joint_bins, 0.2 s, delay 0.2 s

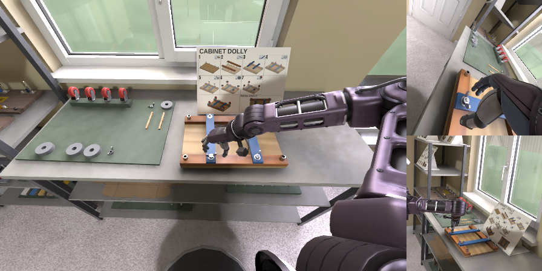R joints 107 60 -130 121 74 -29 16, 435 -150 89, -1 0 -100, 63 78 -1, 52, tips 13 9 105, 20 74 105, 5 73 105, -8 34 56, -18 33 50. Torso joints 579. Base. Head -15 49. Camera 126 -23 557, 63 -17 -75, -26 -97 0

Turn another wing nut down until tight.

106 119 157 100 183 89 27 77 128 127 128 128 123 128 128 128 128 128 128 128 128 128 128 129 128 128 128 128 128
